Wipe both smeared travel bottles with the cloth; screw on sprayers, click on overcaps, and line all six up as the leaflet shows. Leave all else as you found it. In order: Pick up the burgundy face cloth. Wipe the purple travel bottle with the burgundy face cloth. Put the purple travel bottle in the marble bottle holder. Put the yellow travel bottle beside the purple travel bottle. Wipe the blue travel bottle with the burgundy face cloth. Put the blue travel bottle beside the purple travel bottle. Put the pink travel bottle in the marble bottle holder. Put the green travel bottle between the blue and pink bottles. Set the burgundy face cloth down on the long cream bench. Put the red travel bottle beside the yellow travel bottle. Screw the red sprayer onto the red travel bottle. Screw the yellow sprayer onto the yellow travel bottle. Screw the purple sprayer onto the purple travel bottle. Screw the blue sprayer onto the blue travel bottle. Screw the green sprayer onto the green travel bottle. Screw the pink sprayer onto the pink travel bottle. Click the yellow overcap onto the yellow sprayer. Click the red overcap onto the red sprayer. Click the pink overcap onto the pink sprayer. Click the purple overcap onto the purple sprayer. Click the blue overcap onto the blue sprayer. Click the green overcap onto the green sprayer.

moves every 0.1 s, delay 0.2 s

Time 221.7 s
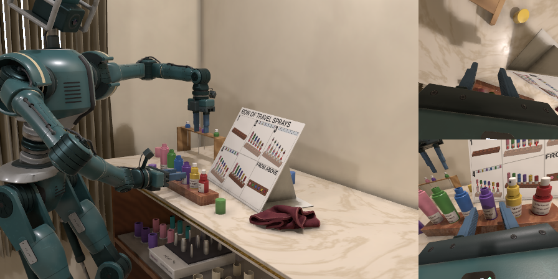C511 R476605636577509564564500423045e415565538 L492583716500600500574500433044e434523760

L504498572500454501500
L503497569500456501500
L502498560500462500500
L502498547500470500500
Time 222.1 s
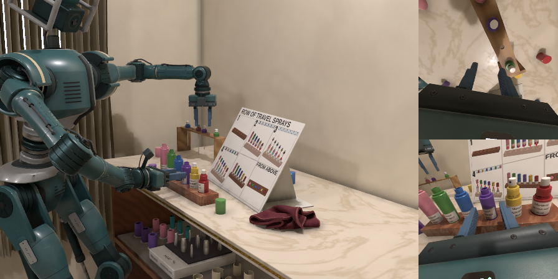C511 R476605636577509564564500423045e415565538 L493583746499600499600501493044e421526765

L502499525501483500500
L501500508
L501500500
hold
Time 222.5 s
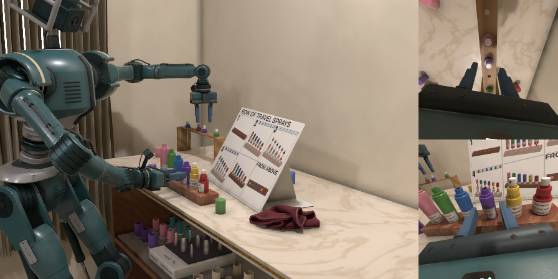C511 R476605636577509564564500423045e415565538 L493582762500600500596500530044e418527766

hold
hold
R505499504 L500514499
R511499509 L501527499
R514500511 L501529500
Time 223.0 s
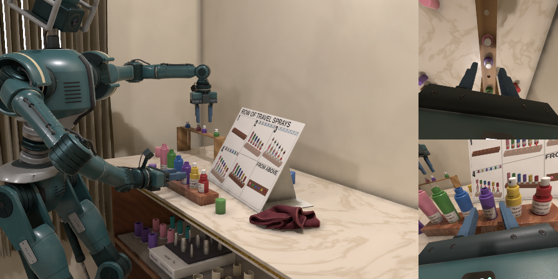C511 R476605637577509564564500423045e415565538 L493582762500600500596500529044e418526766

R513500511 L501522500500500500460
R512500510 L500512500500500500460
R511500510 L500504500500500500460
R507500506
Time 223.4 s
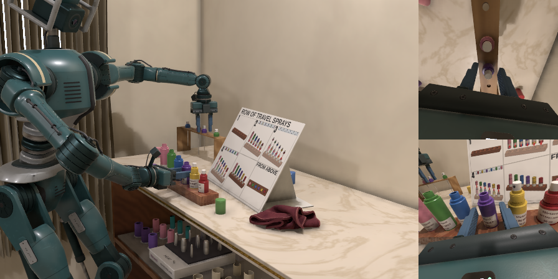C511 R481605641577508564564500423045e418565542 L494593762499600500596500529037e419527766

hold
hold
R500500500500500500460
R500500500500500500460
